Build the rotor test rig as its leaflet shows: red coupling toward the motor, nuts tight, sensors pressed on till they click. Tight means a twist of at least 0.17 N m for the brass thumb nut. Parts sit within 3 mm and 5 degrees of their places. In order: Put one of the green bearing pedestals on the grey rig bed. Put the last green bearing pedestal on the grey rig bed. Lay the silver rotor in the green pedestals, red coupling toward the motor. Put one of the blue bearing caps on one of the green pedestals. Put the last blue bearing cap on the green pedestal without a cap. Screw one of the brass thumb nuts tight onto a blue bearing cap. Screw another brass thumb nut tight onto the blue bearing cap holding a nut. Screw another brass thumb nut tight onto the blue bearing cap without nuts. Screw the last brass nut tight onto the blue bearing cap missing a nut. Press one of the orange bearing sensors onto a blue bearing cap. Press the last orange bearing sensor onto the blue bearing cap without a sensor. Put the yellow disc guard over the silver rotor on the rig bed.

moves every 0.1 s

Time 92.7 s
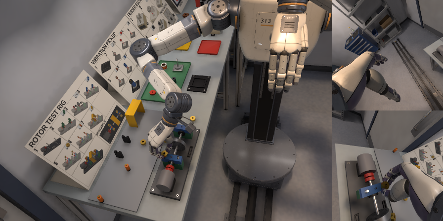C547 R459716394501600499408500460015t515530624i525561625m506560625r490543556l478542551e447664480 L545618381500600500530500595096t515512623i521394624m504394625r487393622l472396602e621614388

R502501499501559500500
R502501499501555500500e521503453
R502502498501551500500e515480457
R501501498501547500500e511464461
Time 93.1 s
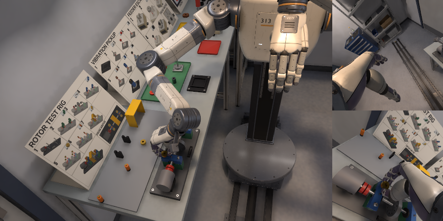C547 R459716394501600499406501534015t515531624i525562625m506560625r490543556l478542551e454664463 L545618381500600500530500595096t515512623i521394624m504394625r487393622l472396602e621614388

R501500499501542500500t506521492i497486495e511464466
R500500499501528500500
R500500499501513500500
hold
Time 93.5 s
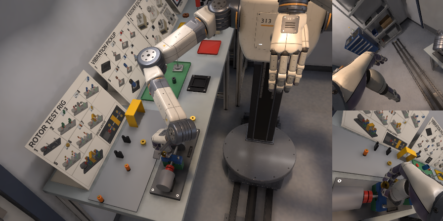C547 R459716394500600500427500569015t516531624i524562626m506560625r490543556l478542551e457656454 L545619380500600500530500595096t515512623i521394624m504394625r487393622l472396602e621614388

hold
hold
R500499498500499500500t502513496i498491497m500495498e500493498
R500497499500496500500t500502500i500498500m500499500e498489500
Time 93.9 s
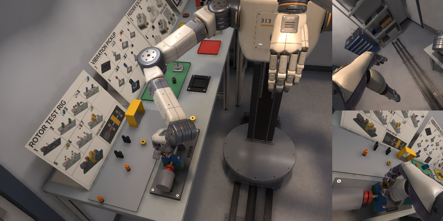C547 R459716394500600500427500569015t517531624i524562626m506560625r490543556l478542551e457655454 L545618381500600500530500595096t515512623i521394624m504394625r487393622l472396602e621614388

R500494499500487500500t500498500i500502500m500502500e495482503
R500493499500476500500t500496500i500503500m500504500e492477507
R500493499500461500500t500493499i500507499m500509499r500499501l500499501e486477518
R500496500500449500500t499494500i499507499m500509499r500497503l500500503e482482528
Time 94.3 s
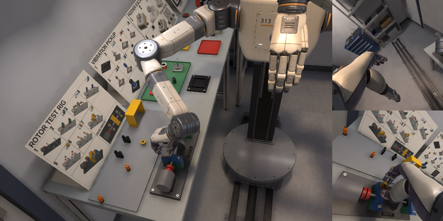C547 R459714393500600500410500543025t517526624i525567626m506565625r490542556l478541551e454647457 L545619380500600500530500595096t515512623i521394624m504394625r487393622l472396602e621614388

R499498501500442500500i499504500m500507500r500498506l500499503e479490539
R499499501500441500500m500502500r500499504l501498506
R499500501500441500500t499500500m500500501r500500503
R500501500500441500500r500500502l500500503
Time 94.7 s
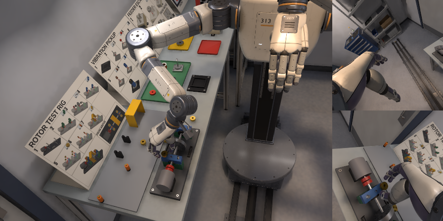C547 R459713393500600501406500465034t516522624i524571626m506571625r490540562l479539557e446644474 L545618381500600500530500595096t515512623i521394624m504394625r487393622l472396602e621614388

R500500500500440500500r500500502l500500502
R500500500499442499500r500500502e490496546
R499499500499449499500r500500502
R498499500499455499500r500500502
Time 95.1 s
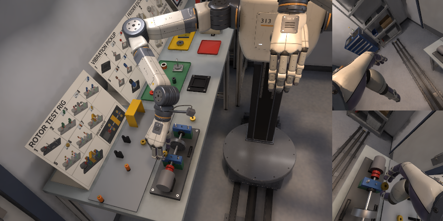C547 R460713393500600501459501409033t515523624i524571626m506571626r490540564l478539559e442643491 L545618381500600500530500595096t515512623i521394624m504394625r487393622l472396602e621614388

R499500500500460499500r500500502
R498500499499463499500
R498500499499464500500
R498500500499466500500
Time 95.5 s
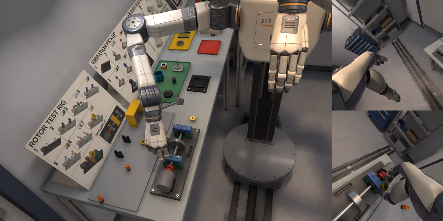C547 R459713393500600501511501401033t515523624i524571626m506571626r490540566l478539559e441642495 L545618380500600500530500595096t515512623i521394624m504394625r487393622l472396602e621614388

R499500500500464500500e500501490
R499500500500463500500
R500499499500462500500
R501500499500457499500e505508474
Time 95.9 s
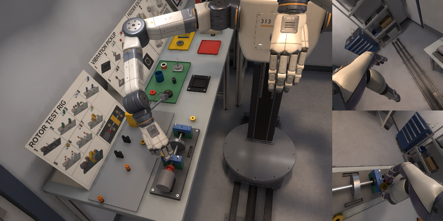C547 R459713393499600500558501418033t515523624i524571626m506571626r490540566l478539559e442644490 L545618381500600500530500595096t515512623i521394624m504394625r487393622l472396602e621614388

R501500499500449500500
R500501499500443500500e513506450
R501501500500441500500
R500500499500441500500
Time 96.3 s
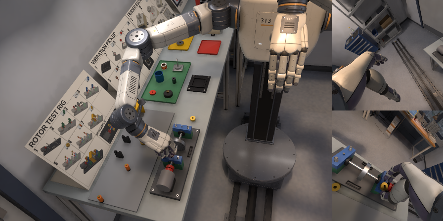C547 R459713393500600499598500479033t515523624i524571626m506571626r490540566l478539559e446647472 L545619381500600500530500595096t515512623i521394624m504394625r487393622l472396602e621614388

R500502500501441501500e527505444
R500504500501443501500
R500505500501451501500
R500505500501465501500e519500474
